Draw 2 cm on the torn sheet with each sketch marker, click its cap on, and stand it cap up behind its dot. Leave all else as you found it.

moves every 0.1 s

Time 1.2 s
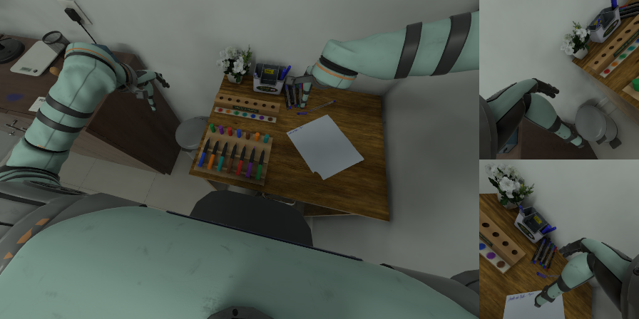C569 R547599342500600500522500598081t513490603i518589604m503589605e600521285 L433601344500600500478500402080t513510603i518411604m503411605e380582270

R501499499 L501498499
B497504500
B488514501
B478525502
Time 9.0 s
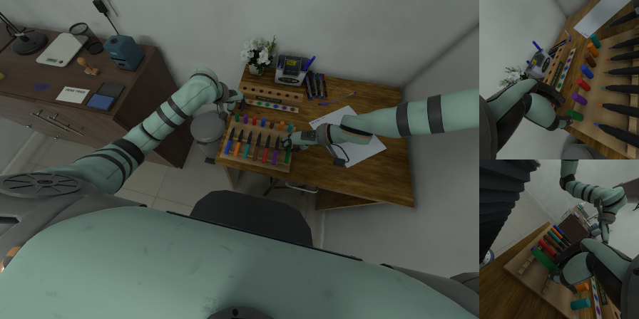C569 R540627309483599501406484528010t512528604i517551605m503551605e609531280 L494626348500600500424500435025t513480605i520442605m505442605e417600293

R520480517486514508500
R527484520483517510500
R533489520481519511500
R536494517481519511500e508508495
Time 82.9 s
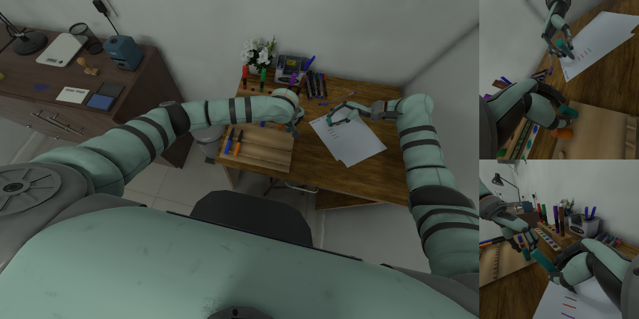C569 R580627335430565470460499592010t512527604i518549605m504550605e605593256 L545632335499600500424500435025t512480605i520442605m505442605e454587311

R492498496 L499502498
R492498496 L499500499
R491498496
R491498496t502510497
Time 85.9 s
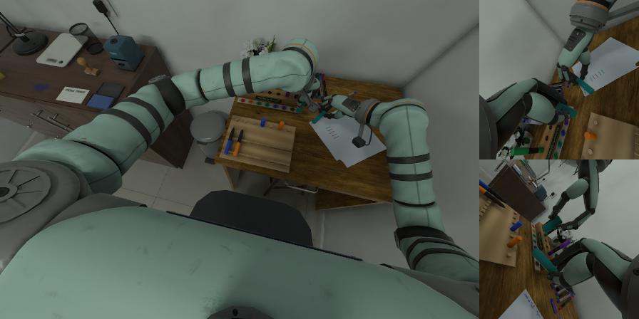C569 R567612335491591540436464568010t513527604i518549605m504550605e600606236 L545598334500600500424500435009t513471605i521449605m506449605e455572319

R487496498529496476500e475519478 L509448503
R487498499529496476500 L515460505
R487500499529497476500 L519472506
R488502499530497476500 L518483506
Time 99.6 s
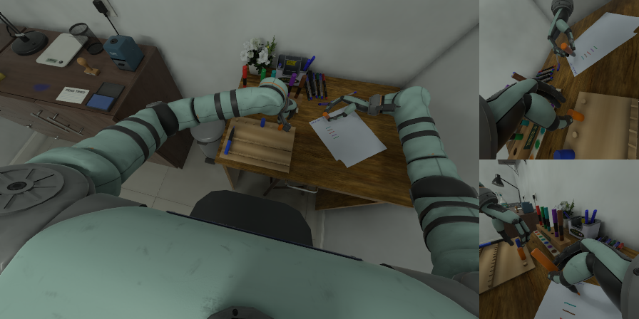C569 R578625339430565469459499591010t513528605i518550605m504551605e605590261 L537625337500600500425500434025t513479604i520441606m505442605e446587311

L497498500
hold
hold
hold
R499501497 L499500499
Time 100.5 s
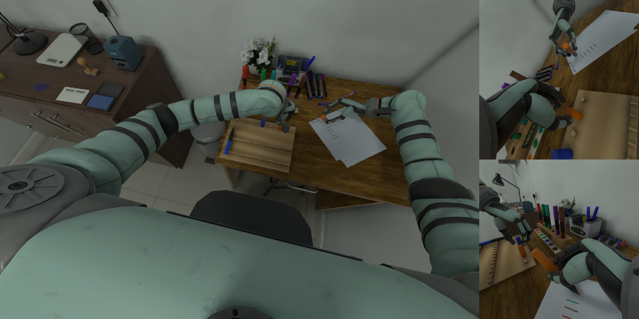C569 R577627338430565469459499591010t513528605i518550605m504551605e604591260 L536627337499600500425500434025t513479604i520441606m505442605e445588311

R494502497 L499509499
R493501496 L499508499
R493499496 L500507499
R492498496 L499505499
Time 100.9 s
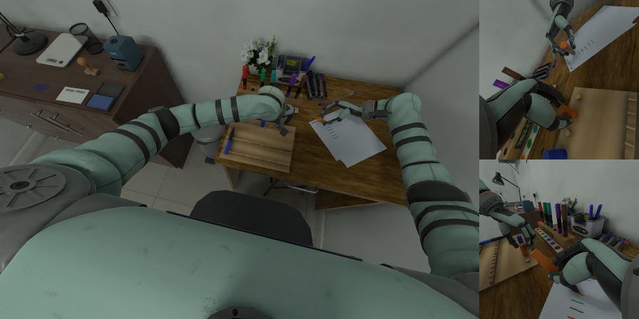C569 R575629337430565469459499591010t513528605i518550605m504551605e604592259 L537632337499600500425499434025t513479604i520441606m505442605e446590309

R491498496 L499503499
R491498496
R492498496
R495495497
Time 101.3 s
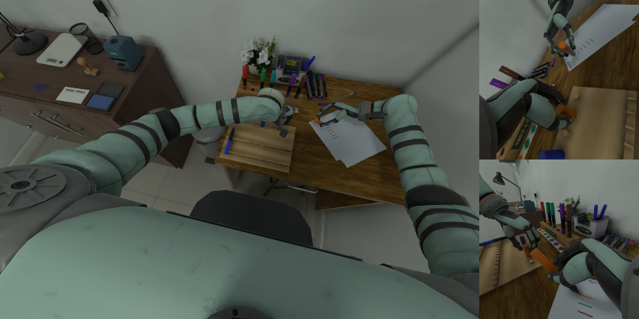C569 R572629336430565469459500591010t513528605i518550605m504551605e604594257 L537633337500600500425500434025t513479604i520441606m505442605e446590309

R498492498
R499488499t501512496i500493498m500497499
R499485499
R499489499
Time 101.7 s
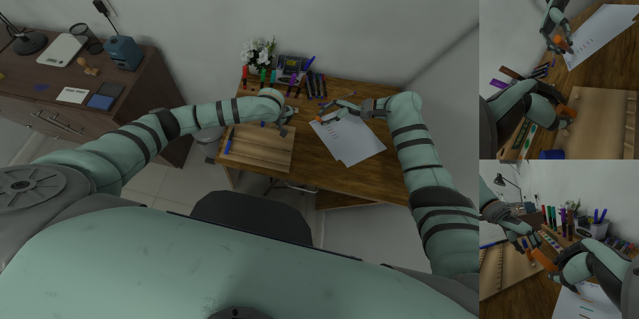C569 R571624335430565469459499591010t513528604i518551605m504551605e606593256 L537633337500600500425500434025t513479604i520441606m505442605e446590309

hold
hold
hold
R498496499503500497500 Lt500496500i500507499m500504500
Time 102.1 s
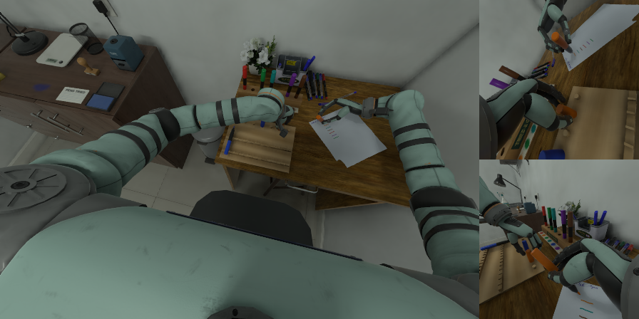C569 R571624335430565469459499591010t513528604i518551605m504551605e606593256 L537633337500600500425500434025t513479604i520441606m505442605e446590309

R496493499507499494500
R494490498512497490500e500505493 Lm500504500
R493488498517497486500 Lt500497500i499505500m500505500
R491485498522496482500 L498498499t500497500
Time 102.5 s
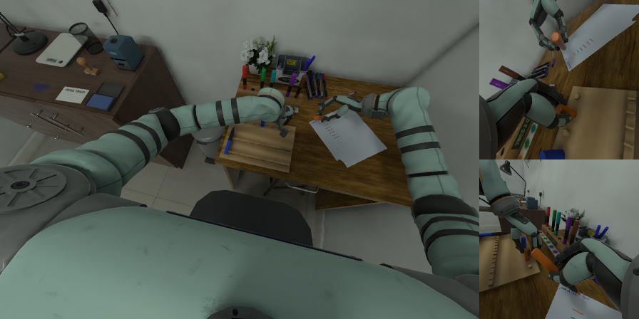C569 R570621335442579480455490589010t513528604i518551605m504551605e607594252 L537633337500600500425500434015t513475604i520448605m505446605e446590309

R490483498526495479500 Li500504500m500505500
R488483498528494478500 L499496499m500505500
R488483497528494477500 L499493499t500501500i500499500m500505500
R488485497528495477500e492513486 L499490499t500497499i499501499m500500499
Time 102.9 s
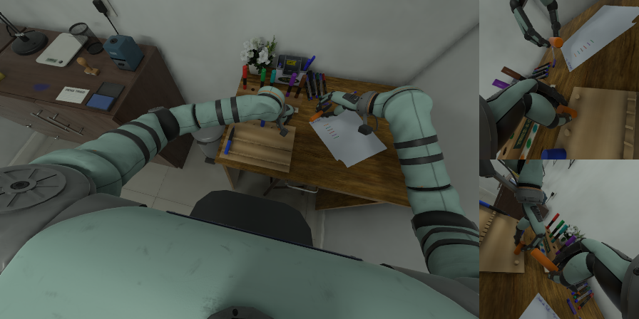C569 R566614336477596519440471574010t513528604i518551605m504551605e608598245 L537631337500600500425500434012t513476605i520450605m505451606e446590309

R489488497528495478500e488516485 L499485499t500491498i499503499m500501498
R489491497527494477500e486517484 L499478500t500490497i499504499m500501498
R489494497527494477500 L500471500t500493498
R489497498528495477500 L500462499t501493498i499504499m500503499
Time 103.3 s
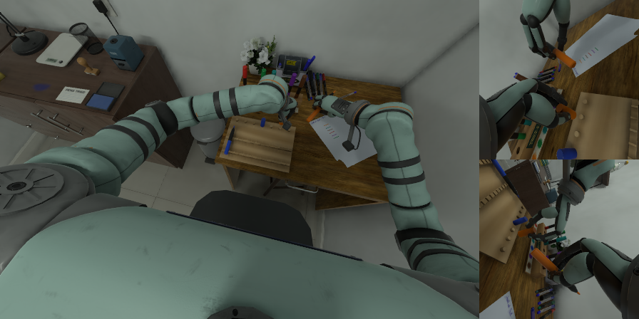C569 R562610336506582557423468555010t513528604i518551605m504551605e602605237 L537621337500600500425500434010t513473604i520450605m505450605e446587312

R490499498529495477500 L499454499m500504499e501478514
R490501498528495477500 L499448499i499505498e502473516
R490501498528495477500 L500443499t501492498i499506498m500504498
R491502498528495477500 L502443500t501490497m500505498
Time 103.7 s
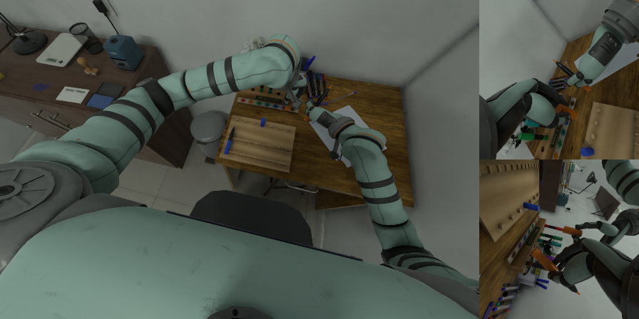C569 R559610337522551583411476538010t513528604i518551605m504551605e596611227 L537601337500600500425500434010t513473604i520451605m505450605e447575318

R492502498527495478500 L506446500
R493501499524495480500 L516456501500500500500
R494501499520496483500 L526466501
R496501499515497488500 L531478502
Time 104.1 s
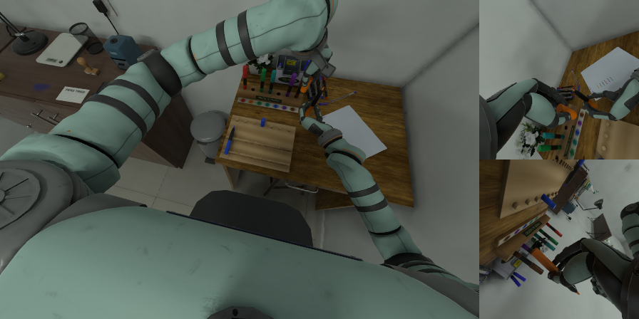C569 R556610337525507597403494525010t513528604i518551605m504551605e596611222 L546581338500600500425500434009t513473604i520451605m506451605e456562322

R497500500509498493500 L532488502
R498499500504499497500 L526493501
R498498499502500499500 L517496501
L508499500
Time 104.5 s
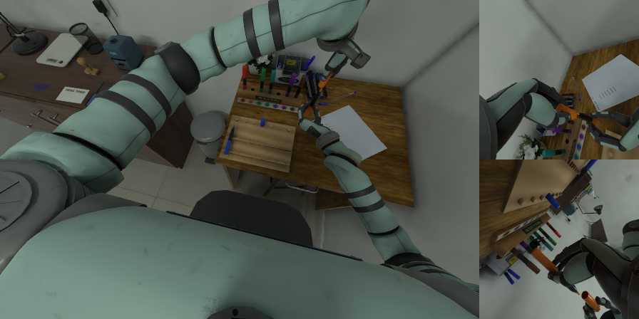C569 R556610337524500597403497524010t513528604i518551605m504551605e595611222 L556579339499600500425499434009t513473604i520451605m506451605e467558320

hold
R499498500
hold
hold
hold
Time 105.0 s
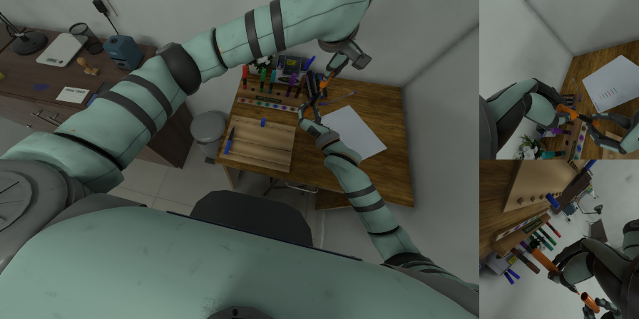C569 R556610337524500597403497524010t513528604i518551605m504551605e596611222 L556579339500600500425500434009t513473604i520451605m506451605e468558320

L499500500500500499500
L500503500500500498500
L500508500500500498500
L499512499500501498500
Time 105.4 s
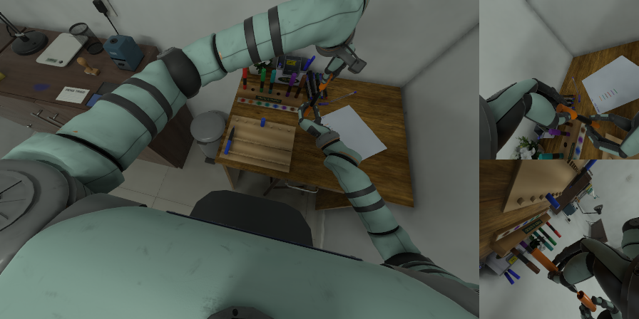C569 R556610337524500597403497524010t513528604i518551605m504551605e596611222 L557582339502600500425501434009t513473604i520451605m506451605e467560320

L499511499
L499508499
L499504499
hold
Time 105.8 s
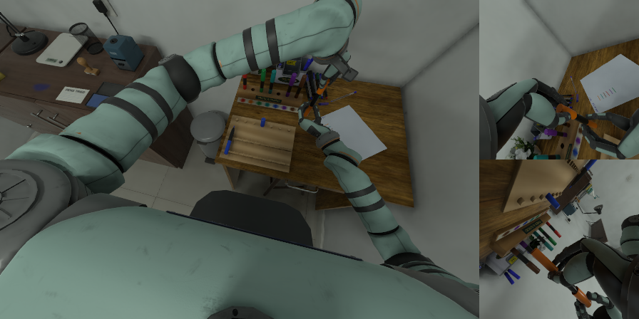C569 R556610337524500597403497524010t513528604i518551605m504551605e596611222 L557586339503600500424502435009t513473604i520451605m506451605e466563319

hold
Rt501512496i499491497 L498502499t501489497i499506498
Rt501513496m500496499 L498507499
L498510499t501488497i499507498
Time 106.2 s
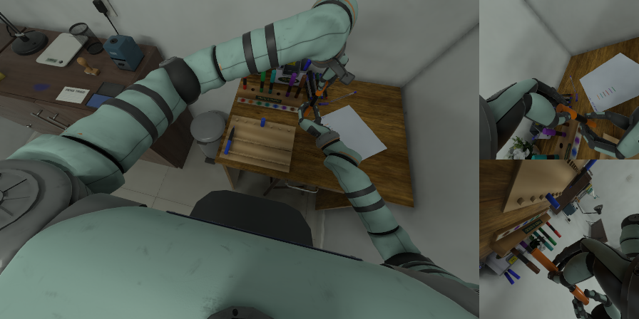C569 R556610337524500597403497524010t512528604i518551605m503551605e596611222 L557588339503600500424502435009t513473604i520451605m506450605e466564319

L498511499
L499509499
L499506499
hold
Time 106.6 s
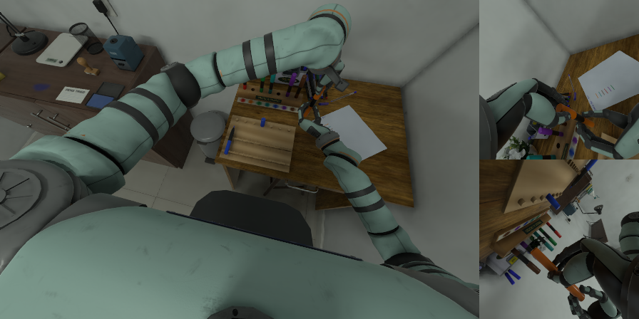C569 R556610337524500597403497524010t513528604i518551605m503551605e596611222 L557592339503600500424502435009t513473604i520451605m506450605e466566318

L498500499
L498498499
L498496499
hold
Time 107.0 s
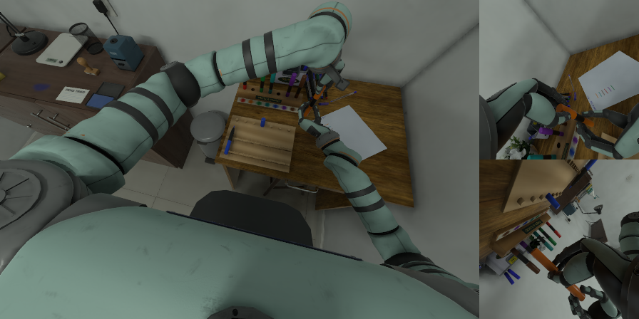C569 R556610337524500597403497524010t513528604i518551605m503551605e596611222 L556591339503600500424502435009t513473604i520451605m506450605e465566319

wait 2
Rt500507498i499495498m500498499 Lt501491497i499505498m499504498
R499498498t501500500i500499500m500499500 Lt501493498m499503499
Rt500499500i500501500m500501500 Lt501495498i499504498m500502499
R499498498t500499500i500502500m500502500 Lt501496499i499503499
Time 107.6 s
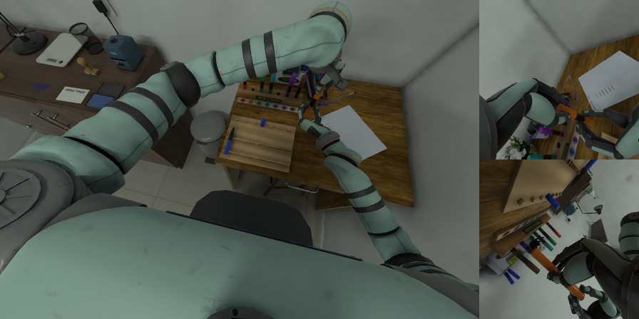C569 R556610337524500597403497524012t513527605i518551606m503552606e596611222 L556591339503600500424502435009t513473604i520451605m505450605e465566319

Rt500498500i500503500m500503500
R498499498t500498500i500503500m500503500 Lt501496499m500501499
R498499496t500495500i500505500m500504500 Lm500501500
R497498495 L498498500t500496499i499503499
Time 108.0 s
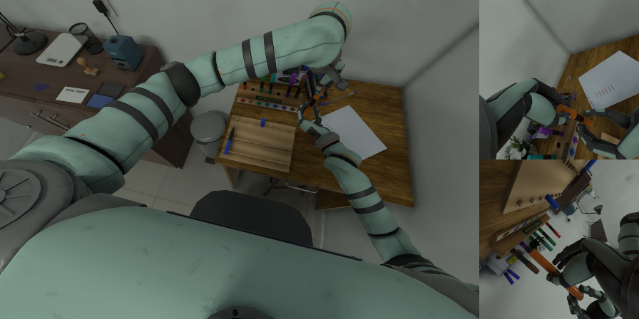C569 R556610336524500597403497524018t513524605i518555606m503555606e595611221 L556591339503600500424502435010t513474604i520451605m505450605e465566319

R493499491497500500500 L493498503t500497499
R487500486494499501500 L486499506i500502499
R478501484489499503500 L476500512501500499500
R469503485483498506500 L467500518
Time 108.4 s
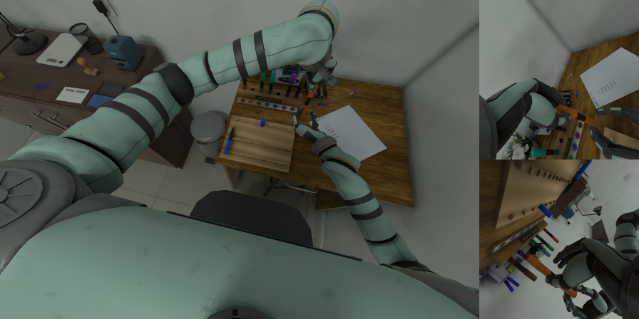C569 R550611331523510597403497523024t513521605i518558606m503557606e592613218 L551591342503600501424503435011t513474604i520451605m505450605e459567320

R460504489476497508500e475511512 L458500523500499499500
R454506492471497509500e467512523 L452501526500500499500
R451507493469497509500 L450502528501500499500
R450507494468497509500 L450502528501500499500
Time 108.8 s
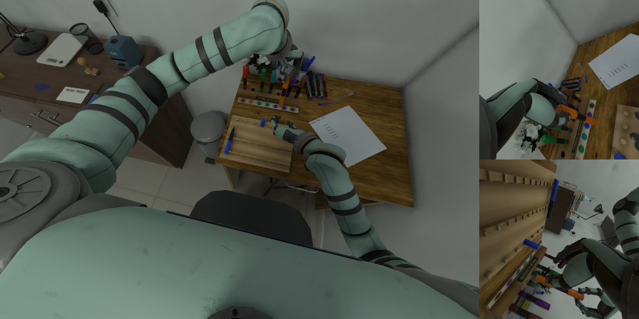C569 R531616327515550585403493521024t513521605i518558606m503557606e579618226 L531593354505600502425505434011t513474604i520451605m505450605e442570321

R450507494468497510500e479498548 L452501526501500498500
R451507494468496510500e495489555 L454501525502500498500
R452508495468496510500e501482558 L460503522503500496500
R453509496468497510500e501477558 L467504519505499494500
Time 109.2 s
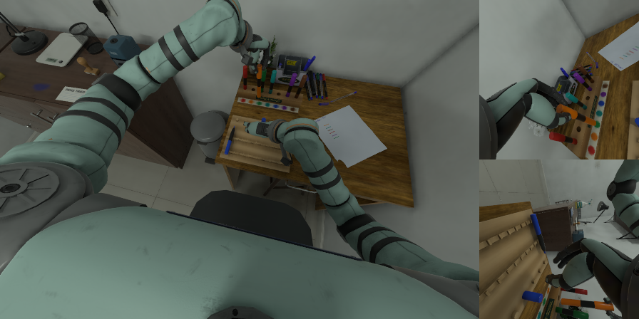C569 R508621324501585552403488521024t513521605i518558606m503557606e574614248 L511594365510599504425510435011t513474604i520451605m505450605e425572317

R456510496469497509500e501473554 L476506514507499491500
R460511496472497508500e499472547 L483507510508500489500
R469511497478498507500e497478534 L487507507508500489500
R478511498484498506500e496484523 L491507505507500490500
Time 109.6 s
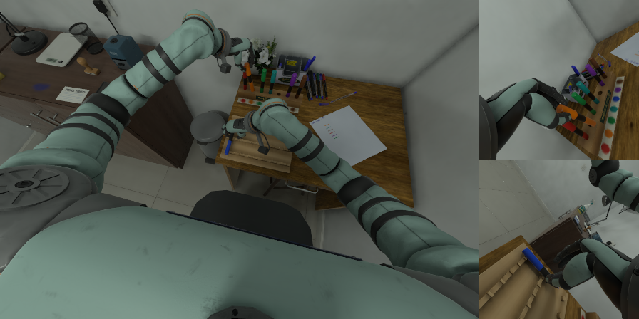C569 R490626321489599513404487523024t513521605i518558606m503557606e573604267 L503597371525596515428529437011t513474604i520451605m505450605e416579310

R488509499490499504500e498490513 L495506503505500493500
R496506500496500502500e500494506 L498503502504500496500
R500503500499500501500e501498503 L500501500502500498500
Re501499501
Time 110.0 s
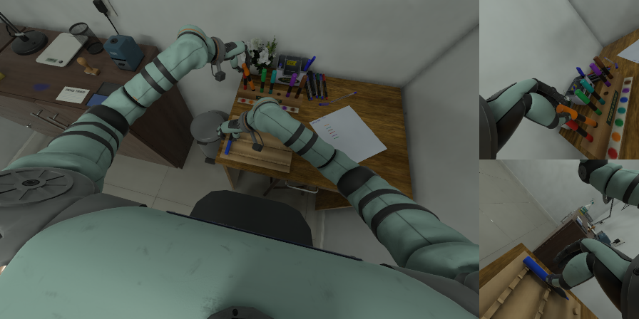C569 R486630320486599504404486523024t513521605i518558606m503557606e572601271 L502599373532593521430537439011t513474604i520451605m505450605e414583307

R501499499
hold
hold
hold
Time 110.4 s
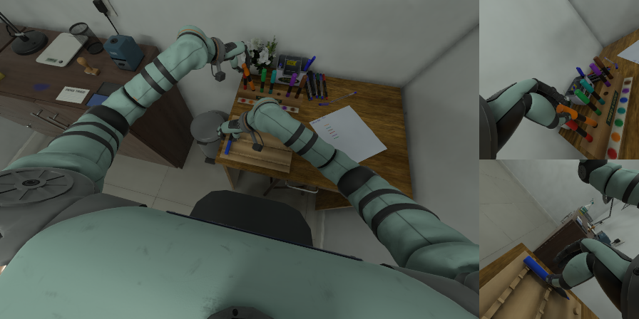C569 R486630320486599504404485523024t513521605i518558606m503557606e572601271 L502600373532593521431538439011t513474604i520451605m505450605e414583307

R502498499 L502498498
R503499499 L503498498
R502499499
hold
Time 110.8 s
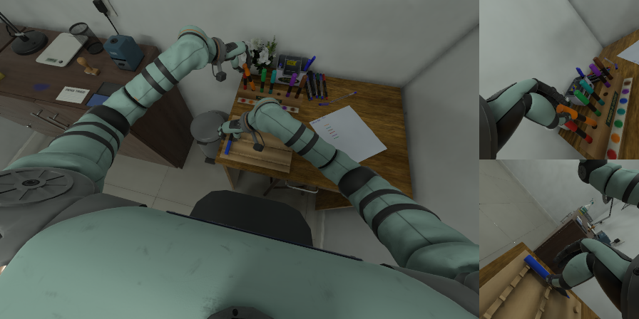C569 R487630320486599504404485523024t513521605i518558606m503557606e572601271 L502599372532593521431538439011t513474604i520451605m505450605e414583307

hold
R500500499t500503500i500499500m500499500 L501499498501499500500
R500503499t500506499i500496499m500498499 L501501498503499501500
R500506499t500503500i500497500m500497500 L501502498503499501500
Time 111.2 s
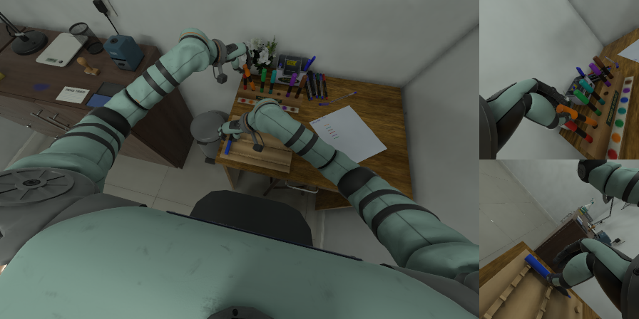C569 R487631320486599504404485523021t513523605i518557605m503557605e572601271 L502600372531592523431538439011t513474604i520451605m505450605e414584306

R500508499t500504499m500498499 L500503498503499501500
R501509499t500503499i500498500 L500503498
R501509499500501501500t500499500i500499500m500499500 L499502497
R500506499 L499501497500500501500
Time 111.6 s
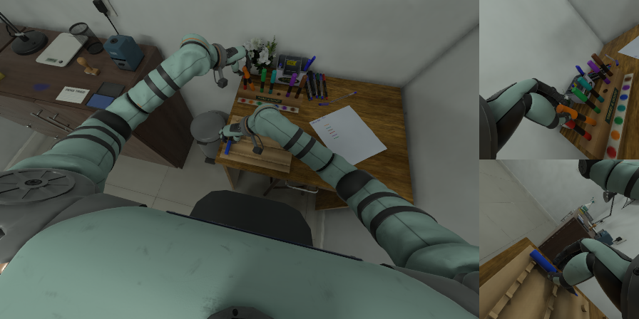C569 R487635320485599503404485524015t513527604i518554605m503555605e572602269 L502602372530592525431539439011t513474604i520451605m505450605e414586305

R500503499 L500499499499500502500
R500501499 L505497502496500505500
L510496506493500509500
R501499499 L513496508492500511500
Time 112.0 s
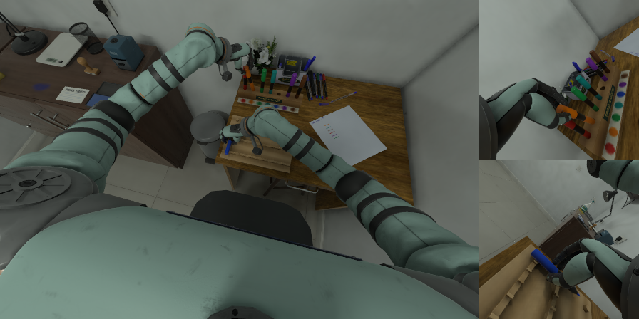C569 R487637321485599504404485524017t513524604i518554605m503554605e571603269 L504602374521596518428528437011t513474604i520451605m505450605e418582309

L514497508492500511500
L514499508493500510500
L513501508494500509500
L510503506495500507500
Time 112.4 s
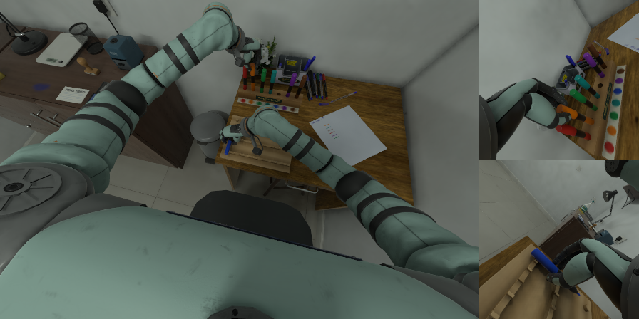C569 R486637320485599504404485524017t513524604i518554605m503554605e571603269 L509603377508599508425512435011t513474604i520451605m505450605e429575317

L508505504496500505500
L505508502
L502509500500500501500
L501508499
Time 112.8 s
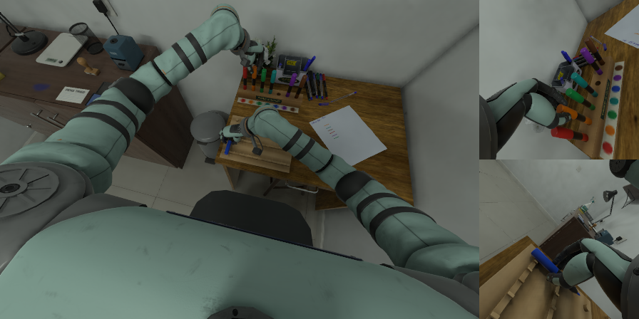C569 R486637320485599504404485524017t513524604i518554605m503554605e571603268 L511607379503600504425505435011t513474604i520451605m505450605e434574318

L500505499
hold
L500499499
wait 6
Rt500504500i500495500m500495500 L499499499t501498500i500501500
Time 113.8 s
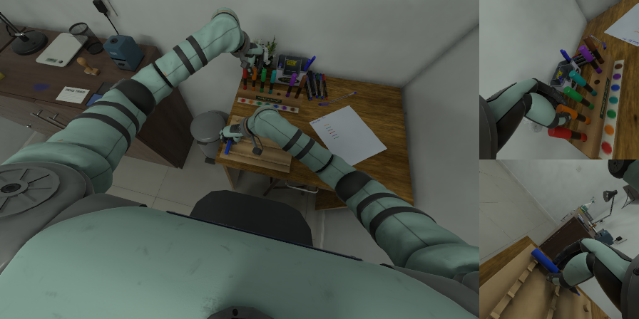C569 R486637320485599504404485524017t513524604i518554605m503554605e571603269 L511609379503600505425506434011t513474604i520451605m505450605e434575317

Lt500499500i500501500m500501500
Rt500504500i500495500m500495500 L500500499t500501500i500499500m500499500
Rt500501500i500499500m500499500 Lt500502500i500498500m500498500
Rt500505499i500497499m500499499 Lt500503500i500497500m500497500
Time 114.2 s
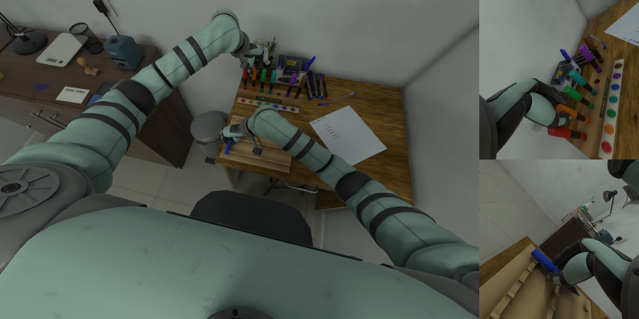C569 R486637321485599504404484524012t513526605i518551606m503551606e571603269 L511609379503600505425506435013t513475604i521450605m505449605e434575317

R500498499t501510497i500494498m500498499 L501500499t500503500i500497500m500496500
R500495499t501512496i499492497m500496498 Lt500504500i500493500m500493500
R500492499 Lt500502500
R501486499t501512496i499492497m500495498e505493508
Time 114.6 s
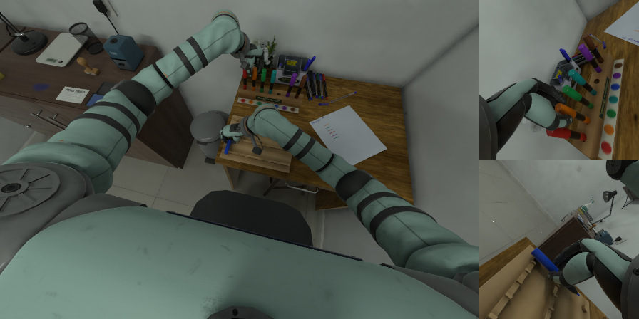C569 R486635320485599504404485524010t513527604i517550605m503550605e571602269 L511609379503600505425506435023t513479604i521444605m505443605e434575317

R502481499e507490510 L500497499m500499500
R507479501498502501500 L500494499i499499500
R513478503496504502500 L500490498
R524481507493507504500 L500487498
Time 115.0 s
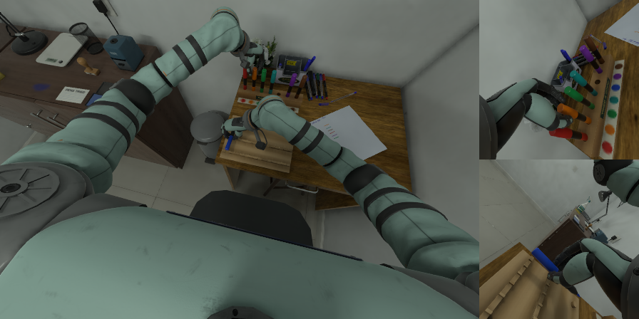C569 R489627321484599501405484527010t513527604i517550605m503550605e576599272 L511608379503600505425506434024t513479604i520442605m505442605e434575318

R533484510491509506500 L500484496
R540487512489511507500 L499484489
R545488514487513508500 L499487480
R547489516486514508500 L500496471
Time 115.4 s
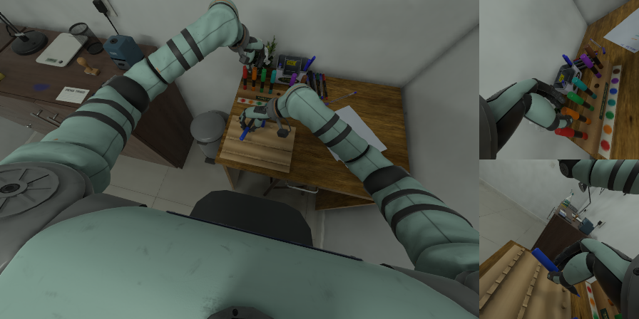C569 R503622326474596490412481543010t513527604i517550605m503550605e587596270 L510602376503600505425506434024t513479604i520442605m505442605e430573318

R548490517486514508500 L503506463499500501500
R549490518486513508500 L508517457498500501500
R550490518486513508500e517492495 L513526455497500501500
R550491518487514508500 L515531457497500502500
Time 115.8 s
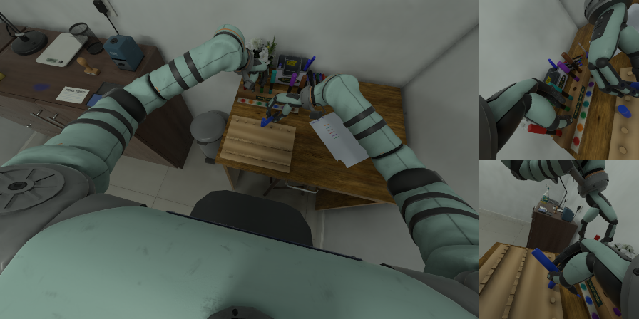C569 R525617334459588477426482564010t513527604i517550605m503550605e597592267 L513607359502600504425504434024t513479604i520442605m505442605e427580314

R551493518487514507500 L515531461
R550496515488512507500 L512528467498500501500
R549500511489511507500 L509523476
R548505507490510505500 L505516485
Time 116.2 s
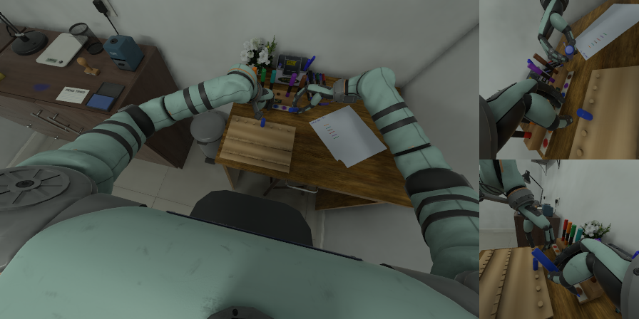C569 R549615341442576470444490582010t513527604i517550605m503550605e603588265 L519622343500600501425501434024t513479604i520442605m505442605e430588309

R546509503491509504500 L502510492
R543512500492508504500 L500504497
R541514498493507504500
R534513498495506503500
